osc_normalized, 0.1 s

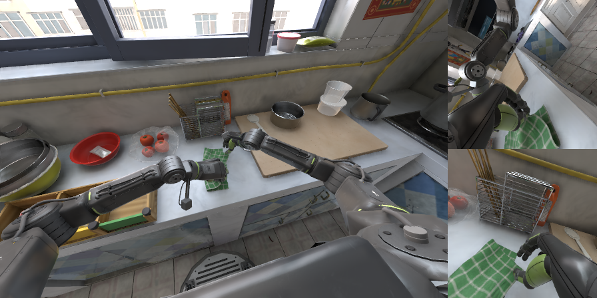R 570 -162 54, 12 35 -93, 99 -15 7, 24, tips 15 28 124, 23 66 125, 6 66 125, -10 40 67, -22 39 60. L 406 -85 73, 29 -22 -93, 8 98 -21, 0, tips 15 -47 122, 24 -54 126, 4 -53 124, -11 -43 56, -22 -42 51. Base. Head -15 48. Camera 99 -22 600, 64 -17 -74, -26 -97 0

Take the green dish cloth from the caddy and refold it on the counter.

[-0.005, 0.005, -0.026, 0.011, -0.001, -0.043, 0.50, 0.000, 0.000, 0.000, 0.000, 0.000, 0.000, 0.000, 0.000, 0.000, 0.000, 0.000, 0.000, 0.000, 0.000, 0.000, 0.000, 0.000, 0.000, -0.012, -0.022, 0.001, 1.00, 0.000, 0.000, 0.000, 0.000, 0.000, 0.000, 0.000, 0.000, 0.000, 0.000, 0.000, 0.000, 0.000, 0.000, 0.000, 0.000, 0.000, 0.000, 0.000, 0.000]
